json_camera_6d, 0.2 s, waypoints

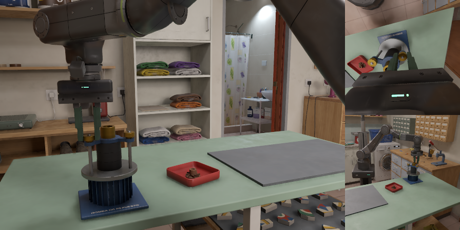R -185 44 644, 1 99 16, -98 5 -21, 24. Camera 318, -1 -99 -16
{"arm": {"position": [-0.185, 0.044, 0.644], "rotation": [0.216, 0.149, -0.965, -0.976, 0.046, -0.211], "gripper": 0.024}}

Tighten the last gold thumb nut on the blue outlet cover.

{"arm": {"position": [-0.186, 0.044, 0.644], "rotation": [0.130, 0.151, -0.980, -0.991, 0.034, -0.126], "gripper": 0.000}}
